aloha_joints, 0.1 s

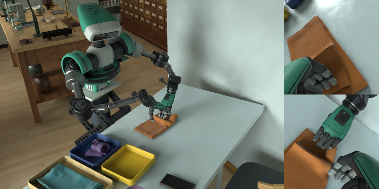R joints 65 38 -64 97 85 -65 -34, 486 -34 99, 0 1 -100, 14 99 1, 49, tips 15 15 124, 21 79 125, 4 79 125, -13 80 121, -27 81 109. L joints 55 47 -60 101 80 -78 -53, 443 151 32, 3 25 -97, 14 96 25, 30, tips 15 -24 124, 21 -69 125, 4 -70 125, -12 -70 122, -28 -72 109. Torso joints 230. Base. Camera 1377 -1274 1075, -55 69 -47, 80 60 -6
[0.967, 0.828, -1.051, 1.770, 1.404, -1.359, -0.933, 0.31, 0.015, -0.024, 0.124, 0.021, -0.069, 0.125, 0.004, -0.070, 0.125, -0.012, -0.070, 0.122, -0.028, -0.072, 0.109, 1.133, 0.669, -1.113, 1.701, 1.491, -1.134, -0.591, 0.51, 0.015, 0.015, 0.124, 0.021, 0.079, 0.125, 0.004, 0.079, 0.125, -0.013, 0.080, 0.121, -0.027, 0.081, 0.109, 0.230, 0.000, 0.000, 0.000]

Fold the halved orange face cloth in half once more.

[0.963, 0.830, -1.056, 1.778, 1.389, -1.352, -0.928, 0.32, 0.015, -0.024, 0.124, 0.021, -0.069, 0.125, 0.004, -0.069, 0.125, -0.012, -0.071, 0.122, -0.028, -0.072, 0.109, 1.133, 0.669, -1.113, 1.701, 1.490, -1.134, -0.590, 0.51, 0.015, 0.014, 0.124, 0.021, 0.078, 0.125, 0.004, 0.079, 0.125, -0.013, 0.079, 0.121, -0.027, 0.082, 0.109, 0.230, 0.000, 0.000, 0.000]
